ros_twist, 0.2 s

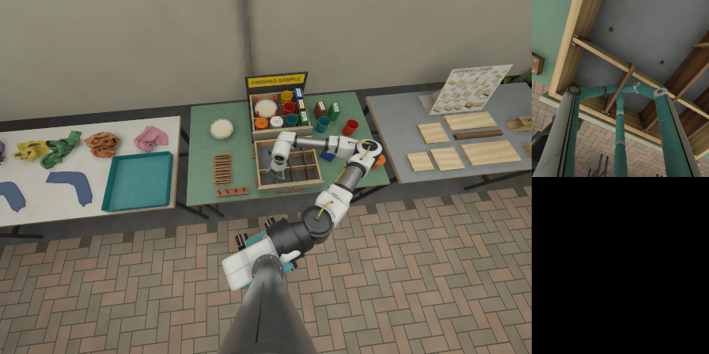R 376 -268 62, -1 2 -100, -35 -94 -2, 1, tips 0 -11 198, 5 2 197, -5 2 197. Base. Camera 45 -35 1081, 32 -15 -93, -44 -90 0

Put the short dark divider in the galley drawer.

twist: {linear: {x: -0.004, y: 0.000, z: 0.009}, angular: {x: 0.00, y: 0.00, z: 0.00}}
gripper: {position: 0.001}
thumb: {thumb_x: 0.000, thumb_y: -0.102, thumb_z: 0.040}
index: {index_x: 0.047, index_y: 0.070, index_z: 0.032}
middle: {middle_x: -0.037, middle_y: 0.075, middle_z: 0.028}
cmd_vel: {linear: {x: 0.000, y: 0.000}, angular: {z: 0.00}}
